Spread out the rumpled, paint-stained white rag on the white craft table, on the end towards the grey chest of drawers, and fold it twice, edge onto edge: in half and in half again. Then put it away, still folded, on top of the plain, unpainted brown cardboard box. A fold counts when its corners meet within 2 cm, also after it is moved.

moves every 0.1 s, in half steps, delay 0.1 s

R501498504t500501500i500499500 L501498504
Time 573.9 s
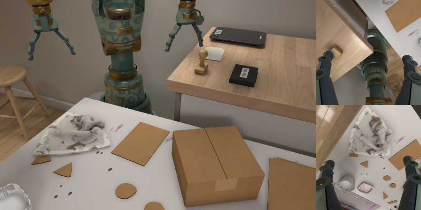C533 R436559397500600500593500536083t500451596i500549597e381525426 L519559411500600500407500464083t500550596i500451597e551493461

R509516506500488500500t500509500i500488500 L522490508
R522544508500470500500t500512500 L552474517
R531562513500460500500t500511500i500489500 L573464523
R533566514498456500500t500509499i500490499 L578462526
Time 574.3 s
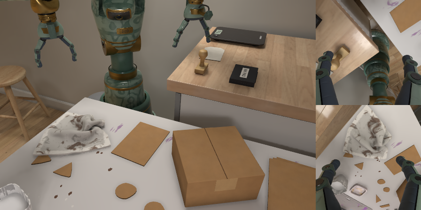C533 R439565398500600501587500549068t500460597i500539597e382526425 L526555413500600500407500464083t500550596i500451597e554492465

R533566514498454500500t500507500i500489500 L578462524e540512550
R531566513500456500500t500506500i500489500 L578462524
R531566513500456500500t500505500i500495500 L559472520
R531566513500456498500t500506500i500495500 L526486511
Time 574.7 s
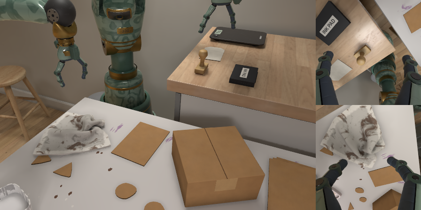C533 R446580401500600500567500575048t500468597i500528597e386532422 L542548418500600500407500464083t500550596i500451597e562494476

R531566513500456498500t500507500i500496500
R530566511500456500500t500499500i500494499
R530566511498456500500t500511498i500478494
R531566513498456500500t500506499i500492498
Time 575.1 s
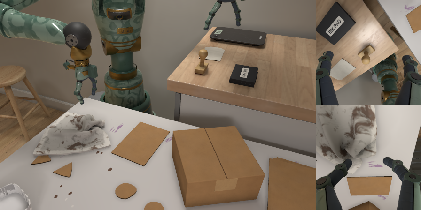C533 R453594403500600500539500592038t500473597i500522597e392538419 L544547419500600500407500464083t500550596i500451597e563494478

R523550512500468500500t500517496i500482494
R509522506500484500500t500498501i500511503
Rt500495501
hold
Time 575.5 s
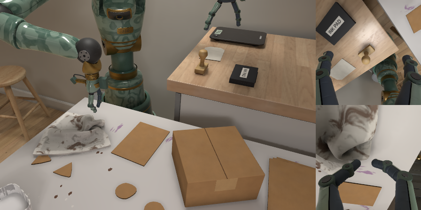C533 R457603404500600500520500598018t500483595i500512595e397544417 L544547419500600500407500464083t500550596i500451597e563494478

Ri500507501
hold
hold
R498496502 L499498504
hold
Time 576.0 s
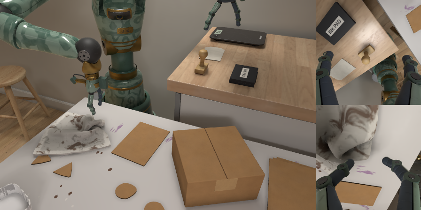C533 R457603404500600500520500598035t500477596i500523597e397544417 L544547419500600500407500464083t500550596i500451597e563494478

hold
R500504502t500501500i500498500
R500530500500498500500t500505500i500495500e509508496
R500556498500496500500e516518497
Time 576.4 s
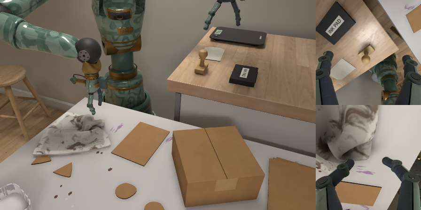C533 R457604404500600500520500598034t500477596i500522597e397544417 L544547419500600500407500464083t500550596i500451597e563494479

R500558500500496500500t500505500i500494500
R500548502500496500500t500505500i500494500
R500526500t500505500i500494500 L498498502
R498510500t500505500i500494500
